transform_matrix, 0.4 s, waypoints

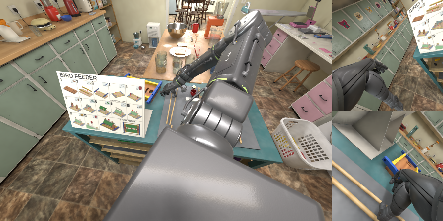R 337 -522 34, 0 0 -100, 93 37 0, 33, tips 12 8 92, 13 71 93, 5 36 63, -8 34 56, -18 33 51. L 532 171 192, 25 -6 -97, -93 25 -26, 81, tips 13 10 103, 18 -89 104, 3 -90 105, -11 -90 102, -24 -88 86. Base. Head -60 52. Camera 90 -66 557, 31 -53 -79, -87 -50 0
right matrix: -0.373 0.928 0.000 0.337 0.928 0.373 0.000 -0.522 0.000 0.000 -1.000 0.034; gripper: 0.033; thumb: 0.012 0.008 0.092; index: 0.013 0.071 0.093; middle: 0.005 0.036 0.063; ring: -0.008 0.034 0.056; little: -0.018 0.033 0.051
left matrix: -0.259 -0.933 0.251 0.532 -0.966 0.251 -0.065 0.171 -0.002 -0.259 -0.966 0.192; gripper: 0.081; thumb: 0.013 0.010 0.103; index: 0.018 -0.089 0.104; middle: 0.003 -0.090 0.105; ring: -0.011 -0.090 0.102; little: -0.024 -0.088 0.086
base: 0.000 0.000 0.000
head: -1.046 0.907

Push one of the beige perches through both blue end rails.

right matrix: -0.365 0.931 0.006 0.337 0.931 0.365 -0.009 -0.522 -0.010 0.002 -1.000 0.024; gripper: 0.032; middle: 0.005 0.036 0.062; ring: -0.008 0.034 0.055; little: -0.018 0.033 0.050
left matrix: -0.259 -0.933 0.248 0.532 -0.966 0.249 -0.070 0.172 0.003 -0.258 -0.966 0.192
head: -1.044 0.907
